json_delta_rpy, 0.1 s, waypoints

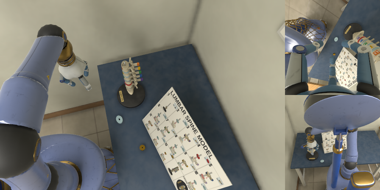R 229 332 336, 1 0 -100, 100 -1 1, 56, tips 0 -36 147, 31 18 147, -31 18 147. Base. Camera 390 -92 1001, 8 41 -91, 97 -25 -3

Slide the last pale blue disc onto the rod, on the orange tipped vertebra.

{"arm": {"position": {"x": 1.8, "y": -0.6, "z": -3.8}, "rotation": {"roll": -0.1, "pitch": 0.1, "yaw": -0.4}, "thumb": {"thumb_x": 0.0, "thumb_y": -0.1, "thumb_z": 0.0}, "index": {"index_x": 0.2, "index_y": 0.0, "index_z": 0.0}, "middle": {"middle_x": -0.1, "middle_y": 0.0, "middle_z": -0.1}}}
